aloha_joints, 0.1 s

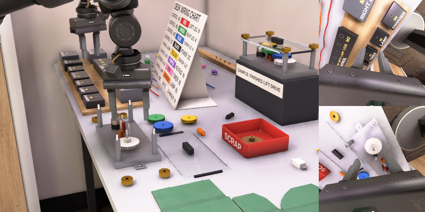R joints 113 39 -117 122 -71 9 -80, 454 -272 899, 0 0 -100, -94 34 0, 66. L joints 119 29 -111 125 -70 17 -66, 433 191 954, 0 0 -100, -94 -33 0, 35. Torso joints 659. Base. Camera 251 -1207 1272, 27 90 -35, 95 -30 -3
[2.078, 0.501, -1.937, 2.190, -1.222, 0.295, -1.148, 0.32, 1.979, 0.683, -2.044, 2.125, -1.231, 0.157, -1.398, 0.60, 0.659, 0.000, 0.000, 0.000]

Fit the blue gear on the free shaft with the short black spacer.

[2.078, 0.500, -1.937, 2.189, -1.222, 0.296, -1.148, 0.32, 1.966, 0.605, -2.030, 2.020, -1.226, 0.191, -1.514, 0.60, 0.659, 0.000, 0.000, 0.000]
